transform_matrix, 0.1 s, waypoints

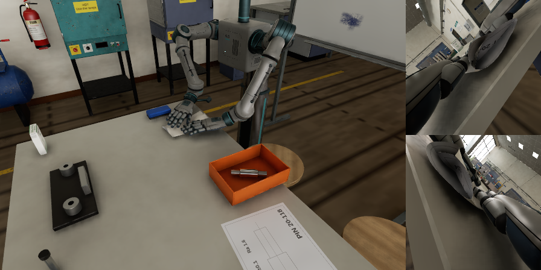R 602 190 832, 37 13 -92, 78 49 39, 27, tips 56 104 74, 27 140 91, 4 151 96, -18 142 92, -40 121 80. L 584 324 839, 33 -19 -92, -77 51 -38, 26, tips 53 -104 75, 27 -140 92, 4 -150 97, -18 -141 93, -39 -120 81. Camera 1102 1032 1492, -48 -65 -59, -80 60 -2
right matrix: -0.506 0.778 0.373 0.602 0.859 0.495 0.133 0.190 -0.081 0.387 -0.918 0.832; gripper: 0.027; thumb: 0.056 0.104 0.074; index: 0.027 0.140 0.091; middle: 0.004 0.151 0.096; ring: -0.018 0.142 0.092; little: -0.040 0.121 0.080
left matrix: -0.544 -0.771 0.330 0.584 -0.839 0.510 -0.192 0.324 -0.020 -0.381 -0.924 0.839; gripper: 0.026; thumb: 0.053 -0.104 0.075; index: 0.027 -0.140 0.092; middle: 0.004 -0.150 0.097; ring: -0.018 -0.141 0.093; little: -0.039 -0.120 0.081

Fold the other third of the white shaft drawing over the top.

right matrix: -0.508 0.783 0.359 0.603 0.858 0.498 0.126 0.190 -0.080 0.372 -0.925 0.829; thumb: 0.055 0.103 0.076; index: 0.027 0.137 0.095; ring: -0.018 0.142 0.091
left matrix: -0.568 -0.751 0.336 0.587 -0.822 0.539 -0.186 0.343 -0.042 -0.381 -0.924 0.845; thumb: 0.056 -0.104 0.075; index: 0.026 -0.140 0.092; middle: 0.004 -0.150 0.096; ring: -0.017 -0.142 0.092; little: -0.040 -0.120 0.081
